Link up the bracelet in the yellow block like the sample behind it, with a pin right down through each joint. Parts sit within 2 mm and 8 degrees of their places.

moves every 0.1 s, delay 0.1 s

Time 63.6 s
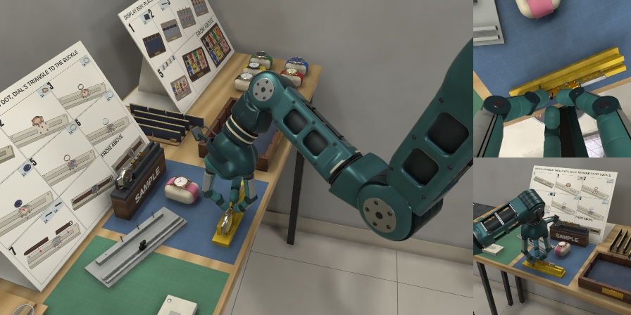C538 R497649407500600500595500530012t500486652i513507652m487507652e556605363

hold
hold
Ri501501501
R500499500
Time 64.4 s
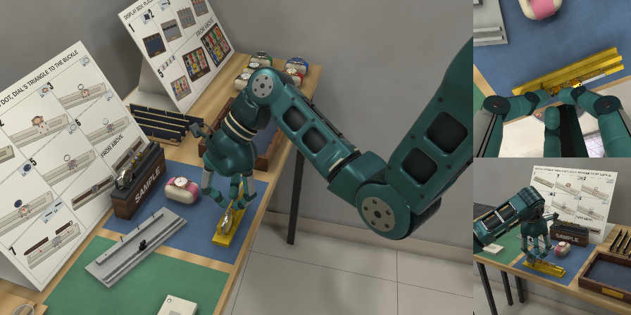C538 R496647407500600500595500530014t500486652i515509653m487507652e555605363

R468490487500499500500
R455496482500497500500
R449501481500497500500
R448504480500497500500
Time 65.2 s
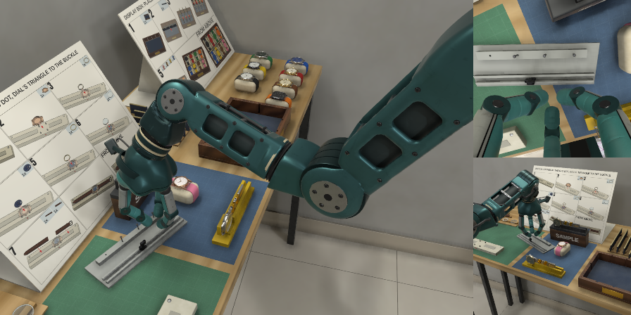C538 R460646392501600500593499536013t500486652i513508652m487507652e535598367

R474509489
R485507494
R494504498
hold
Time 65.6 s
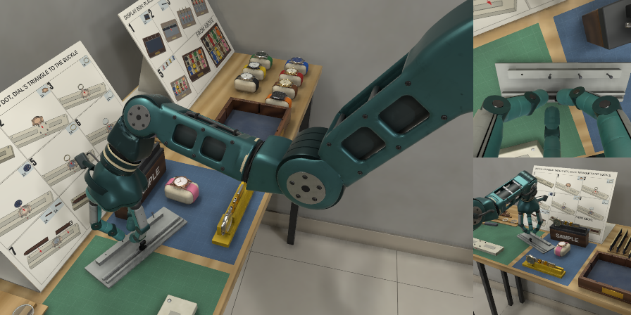C538 R450649388501600500593499537013t500486652i513508652m487507652e526594367

hold
hold
R495503503
R490505506
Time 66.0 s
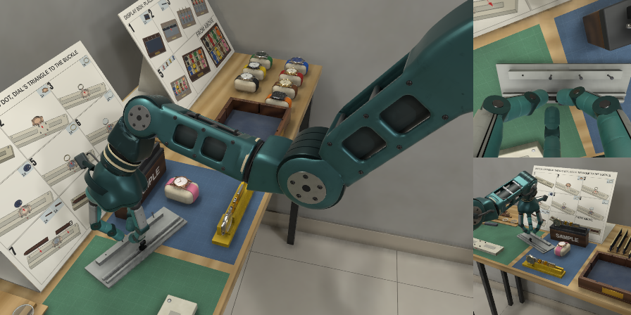C538 R450650388500600500593500537013t500486652i513508652m487507652e526594367

R490507507
R493508506
R496509503
R498509500
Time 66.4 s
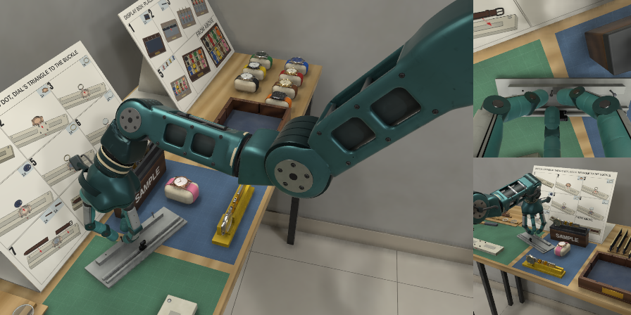C538 R446653391500600500593500537013t500486652i513508652m487507652e522591369

R500508499
R500506499
hold
hold
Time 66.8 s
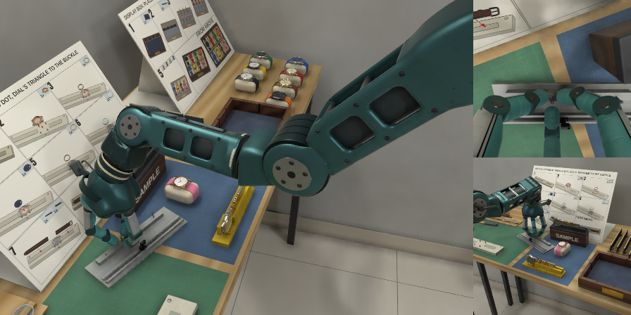C538 R446656391500600500593500537013t500486652i513508652m487507652e522590370

hold
Rt500504500i496498500m504498500
hold
Ri496498500m504497500
Rt500504500i496498500m505497500
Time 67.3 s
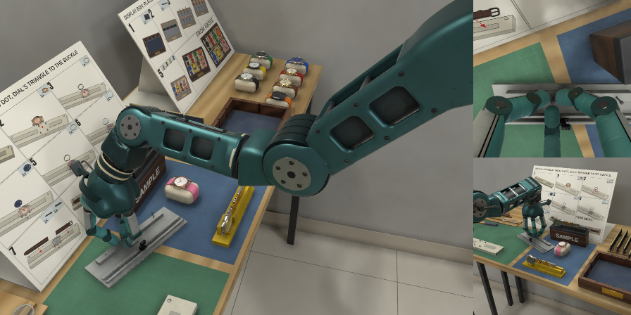C538 R446656391500600500593500537010t500488652i512507652m488507653e522590370

Rt500504500i496498500m505497500
Ri496498500m505497500
Rt500504500m502499499
Rt500502498i496497497m505497496
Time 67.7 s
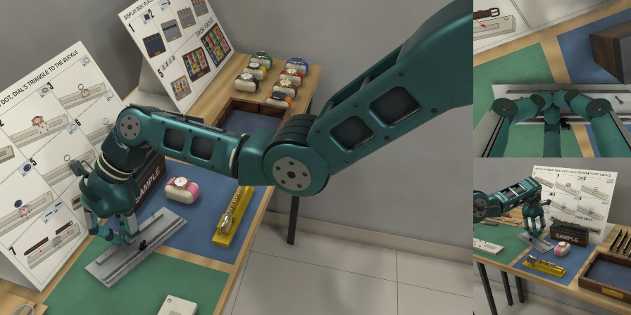C538 R446656391500600500593500537000t500492652i508505653m493504653e522590370

hold
Rm505497497
Rt500502499m503498498
R500498501
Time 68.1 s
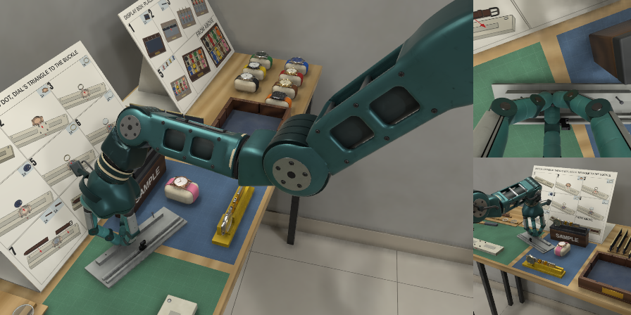C538 R446656391500600500593500537000t500492652i507504652m494503652e522591370

R500495501
R501492501
R503490501
R508488502
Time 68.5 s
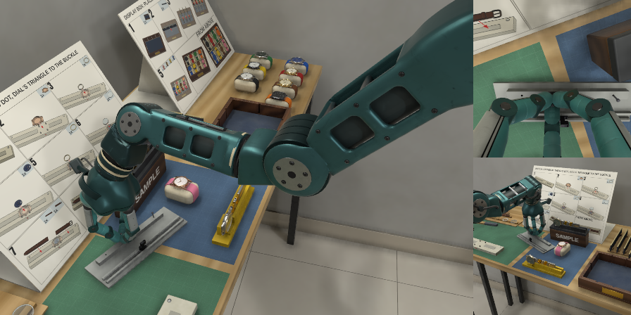C538 R446654391500600500593500537000t500492652i507504652m494503652e522591370

R515485504
R525483508500501500500
R535484512500502500500
R541488514500502500500
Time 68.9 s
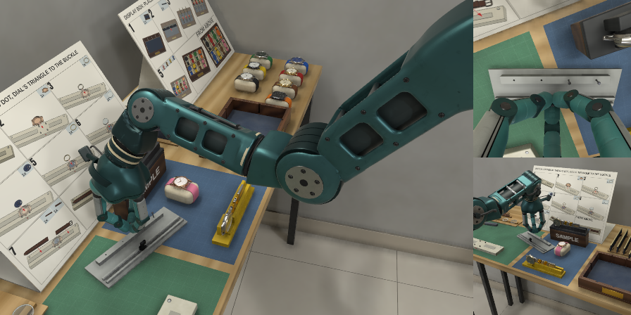C538 R452648393500600500593500537000t500492652i507504652m494503652e528594369

R544492515500502499500
R545495516499502499500
R545497517499502499500
R545499517500503499500
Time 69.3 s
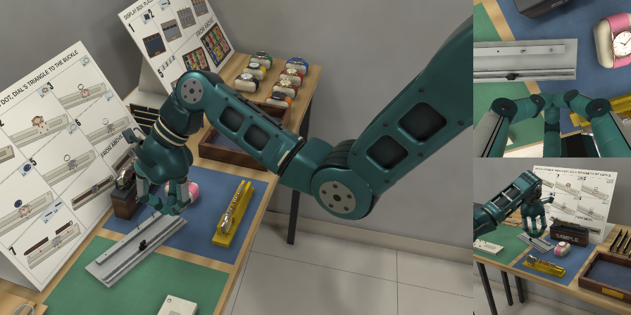C538 R468644398499600500594501534000t500492652i507504652m494503652e540600368

R544500516
R540502514500502499500
R535503512
R527504509
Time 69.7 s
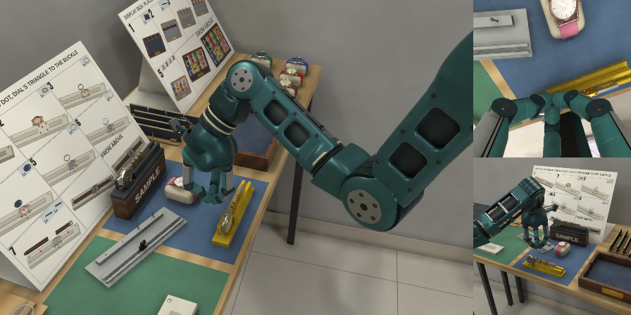C538 R490644406499600500595501530000t500492652i507504652m494503652e551604366

R519505506
R511505503
hold
hold
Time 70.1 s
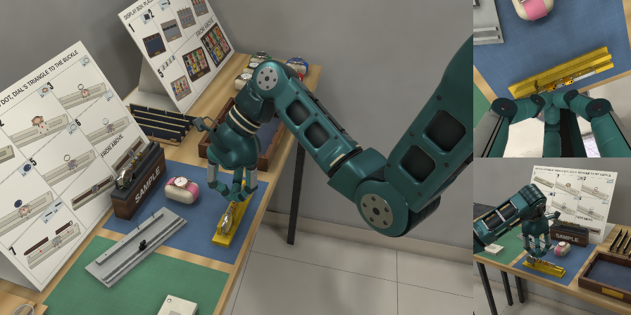C538 R499645409500600500595500530000t500492652i507504652m494503652e555605364

Rt500503499i497497498m502498499
Ri497497498m502498499
R500501501i497497498m502498499
R499502503i497497498m503498498
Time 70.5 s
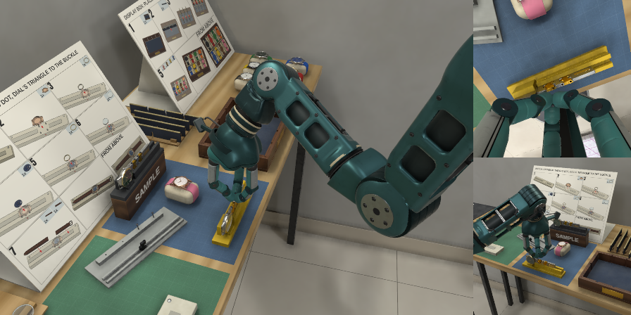C538 R499646409500600500595500530000t500493652i507504652m494504652e555605364

R498503504
R498503502
R498502501i497497498m502498499
Ri497497498m502498499
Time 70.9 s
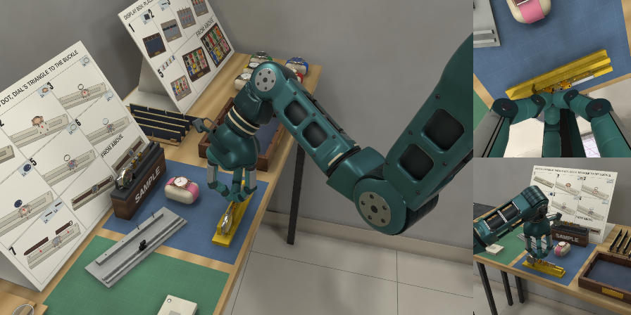C538 R498647410500600500595500530000t500493652i507504652m494504652e555605365

Ri497497498m502498499
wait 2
R500501500
R500504500e500505500
R500505500e500507500
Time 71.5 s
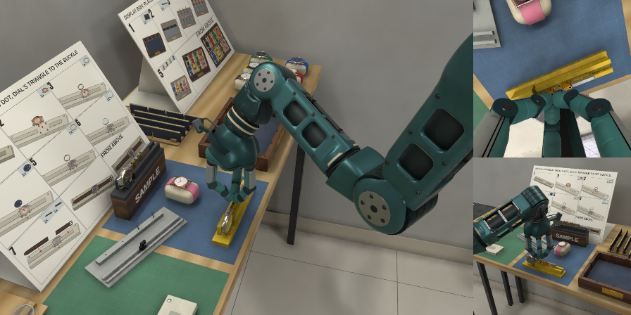C538 R498647410500600500595500530000t500493652i507504652m494504652e555605365

R500503500
hold
hold
hold
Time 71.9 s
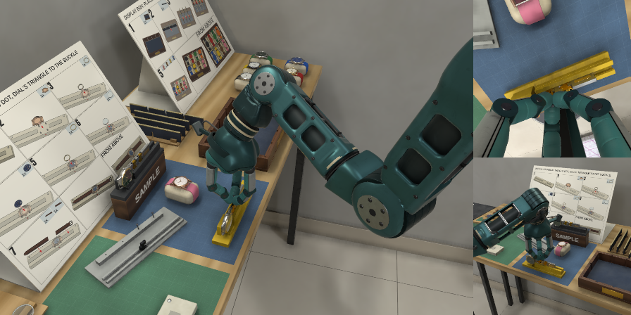C538 R498648410500600500595500530000t500493652i507504652m494504652e554606365

R501502500
R501504499
R500503499
Ri498498499m502498499
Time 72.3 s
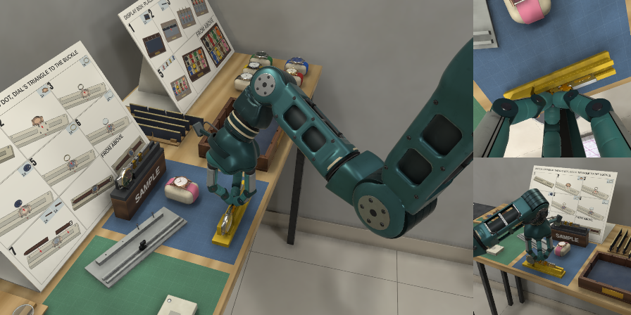C538 R498649410500600500595500530000t500493652i507504652m494504652e555606365

Rt500501500i499499500m501499500
Rt500499500i501500500m499500500
Rt500498500i501501500m499501500
Rt500498500i502501500m498501500
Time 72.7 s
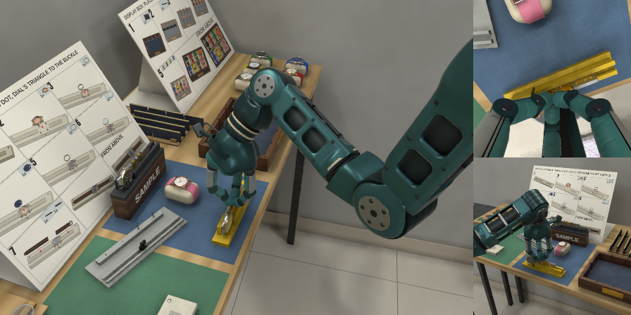C538 R498649410500600500595500530000t500492652i508504652m493504653e555606365

Rt500497500i503501500m497501500
Rt500495500i505503500m495503500
hold
Rt500497500
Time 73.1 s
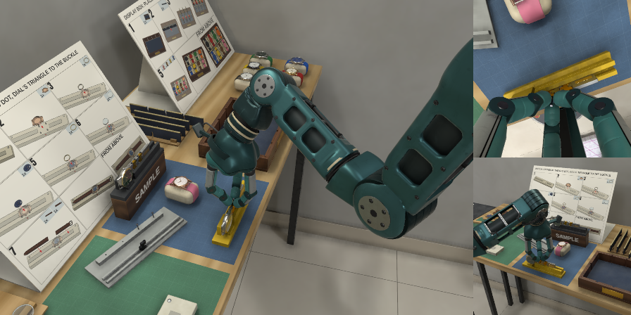C538 R498649410500600500595500530006t500489652i510506652m490505653e555606365

Ri501500500
Rt500499500
hold
hold
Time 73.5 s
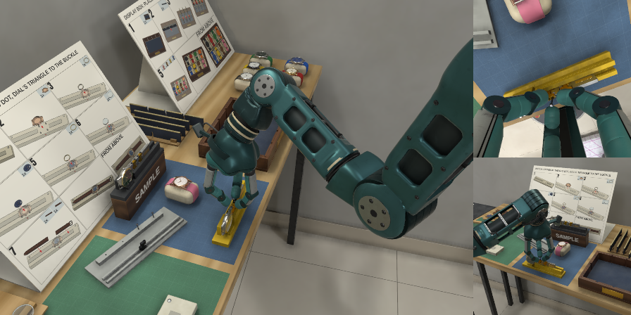C538 R498649410500600500595500530012t500486652i513507652m487507653e555606365

hold
R500494501
R499489501
R499489501
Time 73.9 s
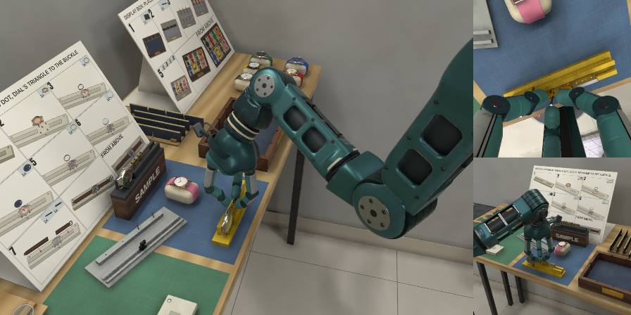C538 R498649410500600500595500530013t500485652i513507652m487507653e555606365

R500493500
hold
hold
Rt500502500i498499500m503498499
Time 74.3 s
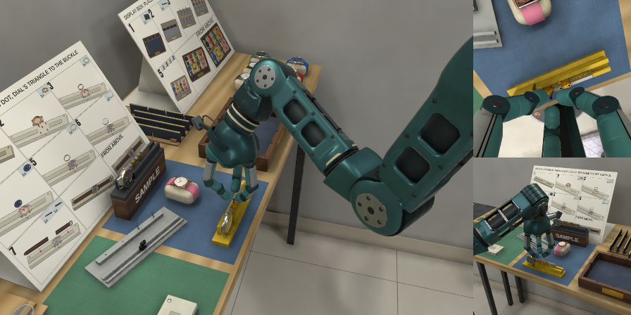C538 R498645410500600500595500530013t500485652i513507652m487507653e554606366

Rt500504500i497498500m505497499
Rm505497500
Rt500504500i496498500m504498500
Rt500504500i496498500m504498500
Rt500504500i496498500m504498500
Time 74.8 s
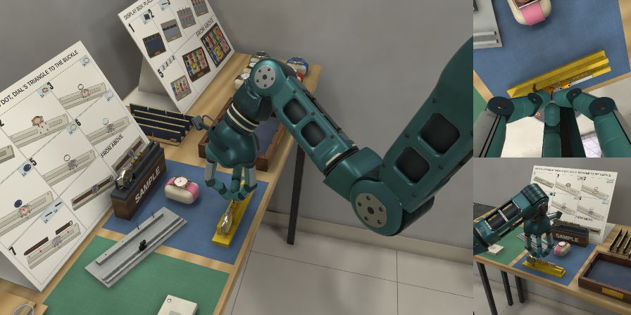C538 R498645410500600500595500530004t500489652i510506652m492505653e554606366

Rt500504500i496498500
Rt500501500i499499500m502499499
Rt500504498i494497497m506496496
Rt500505497m507496496
Rt500505498
hold
R500502500
R500505500
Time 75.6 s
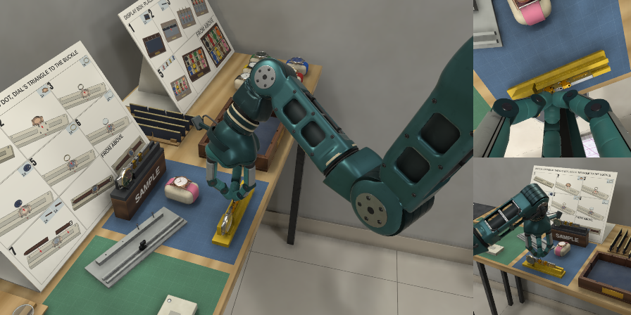C538 R498645410500600500595500530000t500492653i507504653m494504653e554606366

R500506499
R500506499
R500506499
R500506500
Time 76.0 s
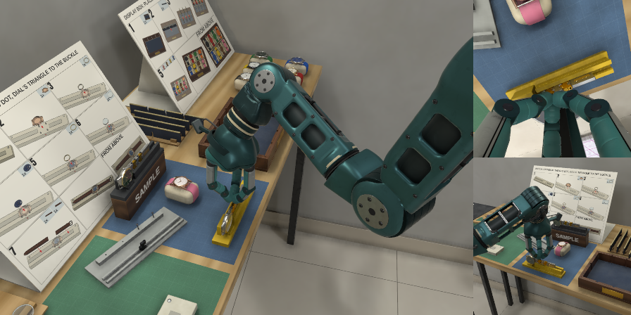C538 R498647410500600500595500530000t500493653i507504653m494503653e554606365

R500504500
R501503500500501500500i497498499
hold
Ri498499499m504497498
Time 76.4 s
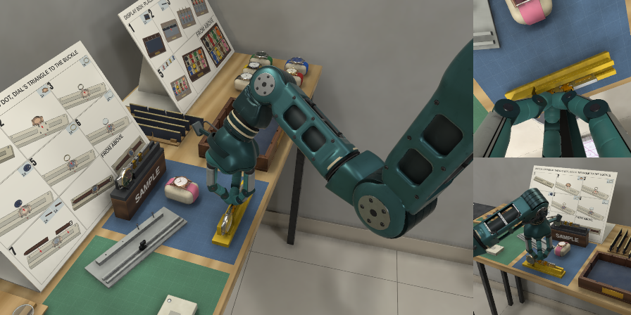C538 R498649410500600500596500530000t500493652i505503652m495503652e555606365

Rt500502499m503498499
R501502500t500501500i499500500m501499500
R501501500t500499500i501500500m499500500
Rt500499500i501501500
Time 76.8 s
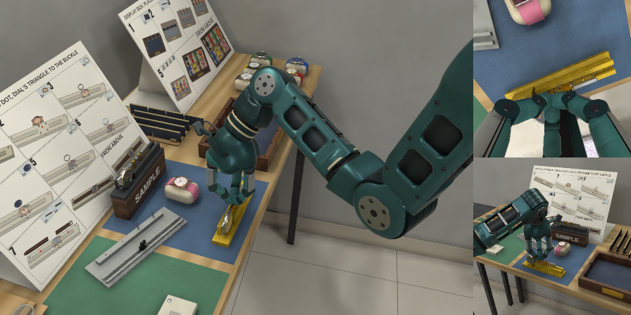C538 R498648410500600500596500529000t500493653i505503652m495503653e555606365

Rt500498500i502501500m498501500
Rt500497500i503502500m497502500
Rt500493500i506503500m493504500
Rt500492500i506503500m492505500
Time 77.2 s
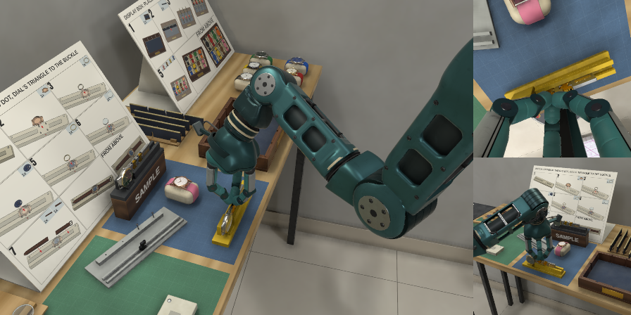C538 R498649410500600500596500529000t500491653i507504652m494504652e555606365

Rt500495500m494503500
hold
Rt500501500m500500501
R500498500m501500500
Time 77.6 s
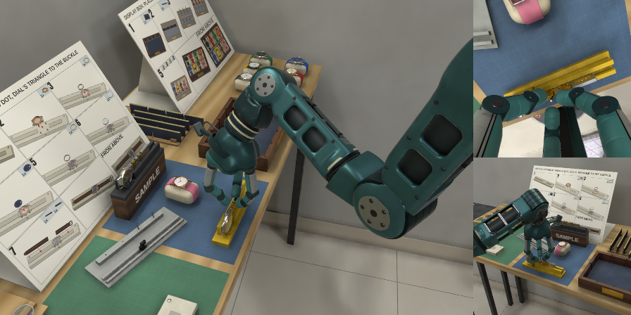C538 R498649410500600500596500529014t500484653i513507652m487508652e555606365

R500496502500499500500
R501495505500498500500
R503495508500496500500
R506495513500492500500
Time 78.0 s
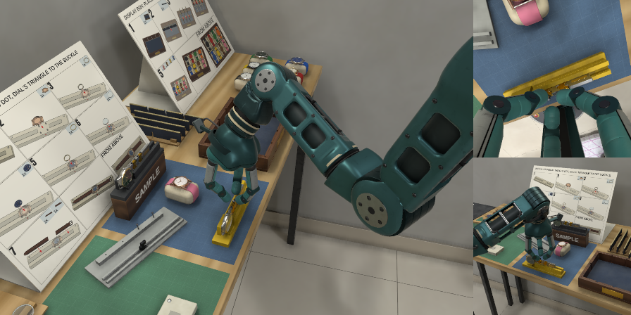C538 R498647412500600500595500531013t500485653i513507652m487507652e554606366

R508495519500488500500t500503500i498499500m502499500
R509498522500485500500t500505500i496498500m504498500
R509500523500485500500t500505500
R509504522500485500500t500505500i496498500m504497500
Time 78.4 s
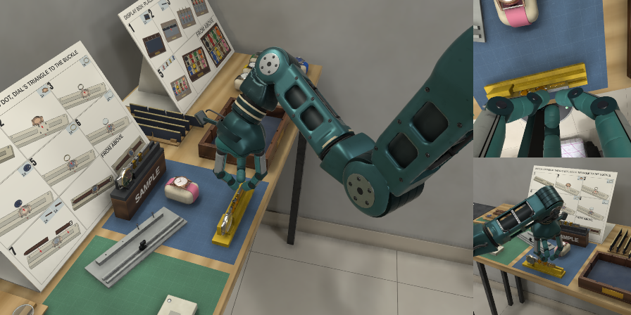C538 R502646420500600500588500548007t500489653i511506652m489506653e552604373

R508506520500485500500t500505500i496498500m504497500
R506509515500488500500t500505500i496498500m504497500
R504510511500492499500i496498500m504497500
R502508506t500503498i497498498m504498498
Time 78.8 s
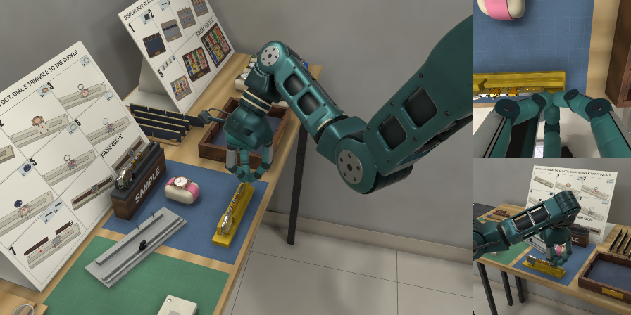C538 R505649427500600500577501564000t500493654i508505653m492504654e550601381

R501506502500499500500t500506497i494497497m507496496
hold
hold
Ri494497497
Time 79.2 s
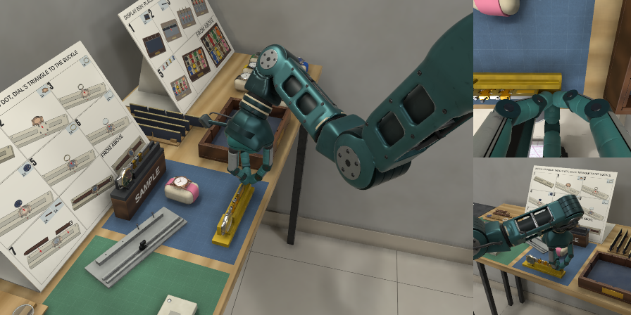C538 R505651428500600499575500566000t500493653i507504653m493504653e550600382

hold
Rt500506497
R499503499
R498505498
R498504497
R499501496
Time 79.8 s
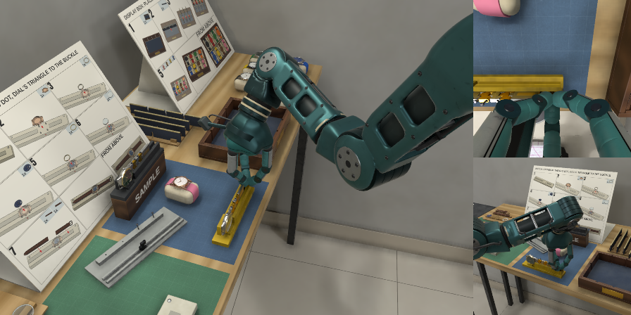C538 R505653428500600500575500566000t500493653i507504653m493504653e550600382

R499499495
R499500495
R499500495
Rt500505498
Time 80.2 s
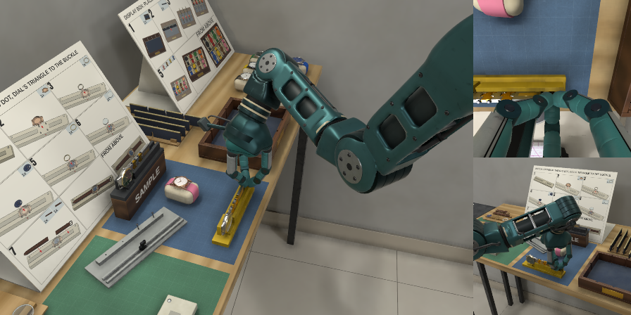C538 R504652427500600500575500566000t500494653i507504653m493504653e550601381

R499501496
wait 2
R500501498
R501500500
hold
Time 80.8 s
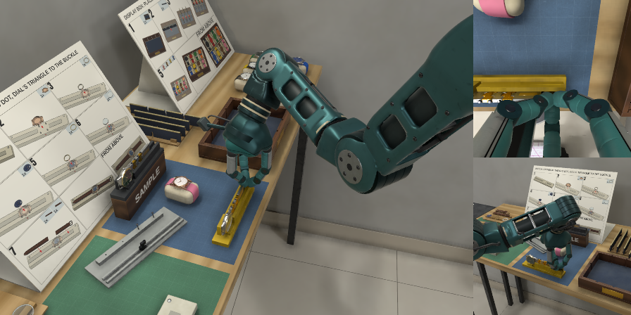C538 R504652427500600500575500566000t500494653i507504653m493504653e550601381

R500500500
hold
hold
R499496499
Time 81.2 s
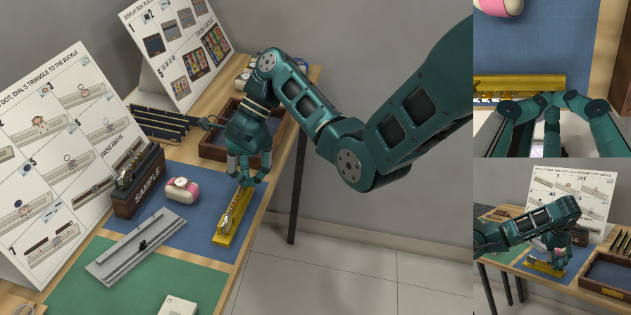C538 R505652427500600500575500566000t500494653i507504653m493504653e550600381

R499492499
R496487498500501500500
R491484494500502500500
R478486486500505500500t500502498i497498498m504498497
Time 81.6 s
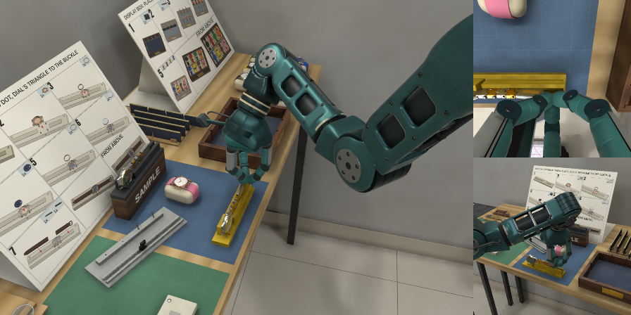C538 R504649427500600500576500565000t500494653i507504653m493504653e549600381

R466491477500507500500t500496499i502501499m498501499
R458496472500509500500t500492499i505503499m495503499
R456499471500510500500i505503500m495503500
R456501472500510500500
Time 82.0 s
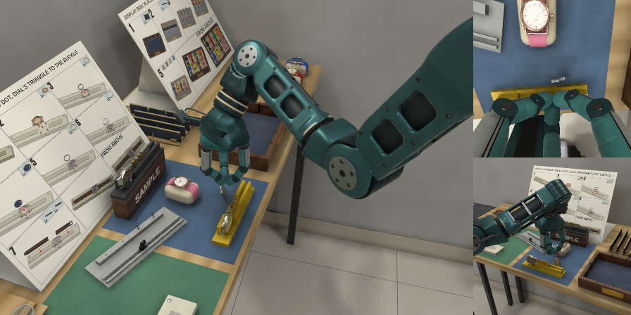C538 R493644420500600500580500560002t500492653i508505652m492505653e545601378

R456501473500509501500
R456503473500509501500
R457505473500509501500
R462507474500508501500
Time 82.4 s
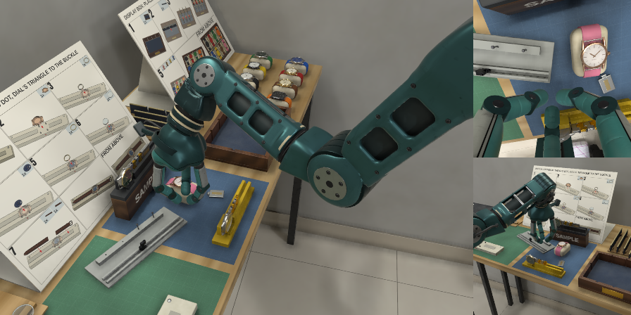C538 R472645406501600500589500546012t500486652i512507652m488507653e537599373

R468507478500506501500
R477508485
R485508490500501501500
R493505495
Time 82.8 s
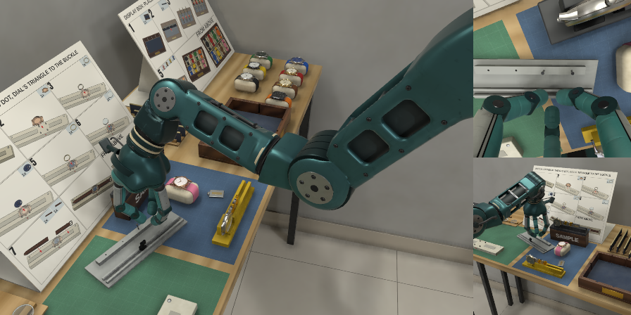C538 R459648397500600499593500538012t500485652i512507653m488507653e531597370

hold
hold
hold
R495501504
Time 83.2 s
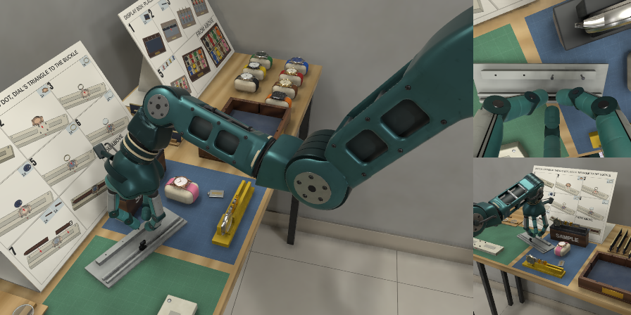C538 R456650396500600499593500537012t500485652i512507653m488507653e530597370

R491504508
R490506508
R492508506
R495510504
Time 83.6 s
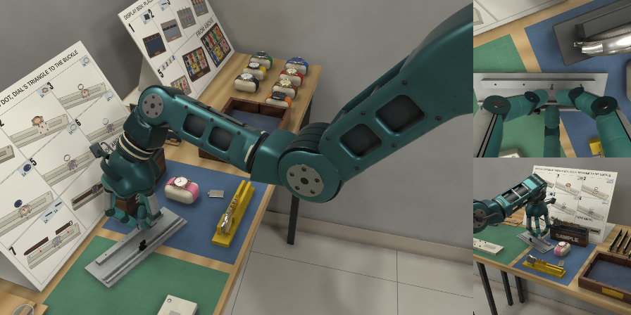C538 R454651398500600499593500537012t500485652i512507653m488507653e527595372

R499510502
R500508501
R500506500
hold
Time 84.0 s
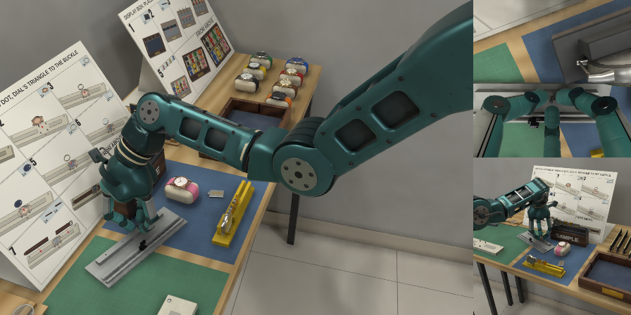C538 R452655399500600499593500538012t500485652i512507653m488507653e525594373

hold
Rt500503500i498499500m503498500
Rt500505500i496497500m505497500
hold
Rt500505500i495497500m505497499
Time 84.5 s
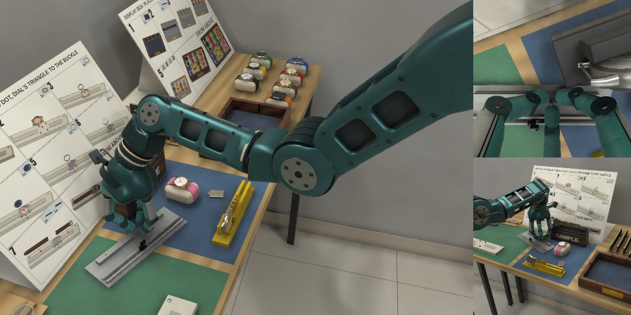C538 R452656399500600500593501537009t500488652i512507653m489506653e525594373

Rt500505500i495497499m505497499
Rt500505500i495497500
Rt500502499i496498498m503498498
Rt500502498i495497497m505497497
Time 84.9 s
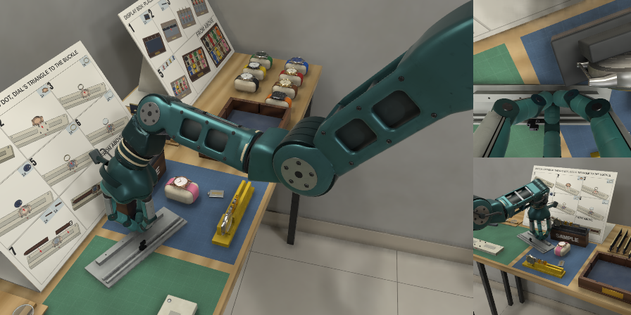C538 R452656399500600500593501537000t500492653i508505653m493504653e525594373

hold
Rm504498498
Ri496498498
hold
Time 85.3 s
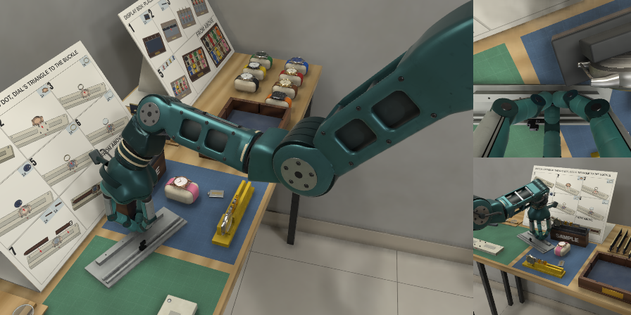C538 R452656399500600500593500537000t500492652i507504653m494503652e525594373

hold
R500498500
R501494500
R503491501
